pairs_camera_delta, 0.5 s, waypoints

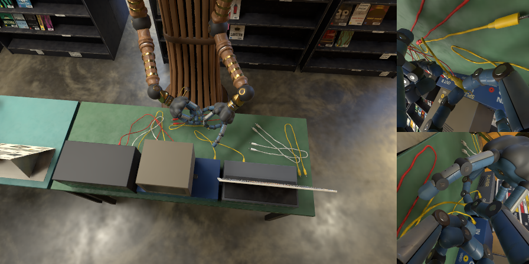R 7 -68 1310, 84 52 18, -19 58 -79, 0, tips 0 17 153, 17 0 179, 0 -24 111, -18 0 179. L 50 -24 1302, -65 59 48, 70 21 69, 5, tips 0 13 161, 116 0 177, -1 -11 162, -116 0 177. Base. Camera 2061, -3 -41 -91

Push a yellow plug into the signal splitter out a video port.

R: position x=+35 y=+19 z=+4 thumb thumb_x=+0 thumb_y=+2 thumb_z=-1 index index_x=+0 index_y=+0 index_z=+0 middle middle_x=+0 middle_y=-2 middle_z=+2 ring ring_x=+0 ring_y=+1 ring_z=+0 | L: position x=+0 y=+0 z=+0 grip=-5 thumb thumb_x=+0 thumb_y=-6 thumb_z=-5 index index_x=+1 index_y=+0 index_z=+0 middle middle_x=+1 middle_y=+10 middle_z=-7 ring ring_x=-1 ring_y=+0 ring_z=+0 | base forward=+0 left=+0 turn_left=+0.0
